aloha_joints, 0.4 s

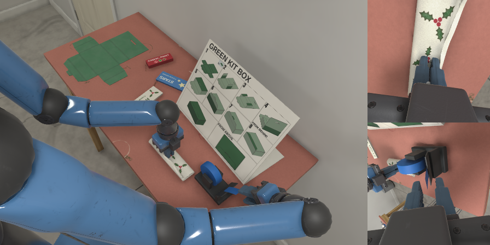R joints 32 23 70 38 -114 -25, 496 -330 140, -2 67 -74, 2 -74 -67, 23. L joints -35 14 74 0 -88 -54, 436 -31 31, -1 0 -100, -100 -2 1, 6. Torso joints 844. Camera 164 -470 919, 36 46 -81, 79 -61 0
[-0.603, 0.236, 1.294, 0.007, -1.544, -0.944, 0.06, 0.560, 0.404, 1.213, 0.655, -1.985, -0.429, 0.25, 0.844]

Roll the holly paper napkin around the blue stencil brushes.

[-0.580, 0.276, 1.234, 0.016, -1.533, -0.967, 0.09, 0.560, 0.405, 1.211, 0.655, -1.984, -0.429, 0.25, 0.844]
